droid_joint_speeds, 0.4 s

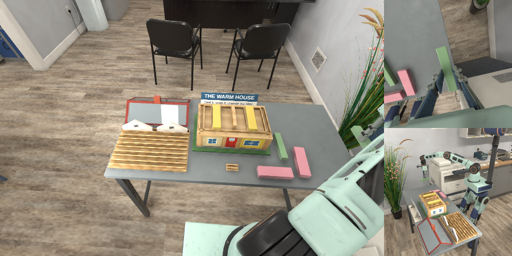R joints 55 68 15 38 -15 75 -46, 477 -529 138, 0 -1 -100, 2 -100 1, 28. Torso joints 405. Base. Camera -4 140 729, 63 5 -78, 7 -100 0

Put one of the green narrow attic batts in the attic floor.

[-0.07, -0.53, 0.10, 0.81, -0.03, -0.25, 0.35, 0.84, 0.000, 0.000, 0.000, 0.000]
